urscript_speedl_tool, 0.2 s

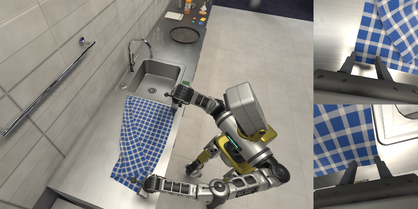R 173 1082 811, 0 100 0, 33 0 95, 48. L -48 1079 267, -31 94 15, 44 0 90, 48. Camera 1096, 3 78 63, 100 -3 0

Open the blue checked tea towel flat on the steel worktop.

speedl(in_tool([0.000, 0.001, 0.006, 0.00, 0.00, 0.00]), a=5) # right
rq_move(144) # right
speedl(in_tool([-0.001, 0.000, 0.002, 0.00, 0.00, 0.00]), a=5) # left
rq_move(143) # left
